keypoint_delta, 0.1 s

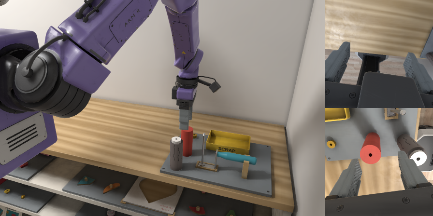R 75 399 765, 0 100 -1, -24 -1 -97, 63. L -210 158 1009, 0 100 0, 92 0 -40, 94. Base. Camera 537, 0 42 91, 100 1 0

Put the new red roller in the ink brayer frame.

R506514510501499503501500503 L499499498 B500500500
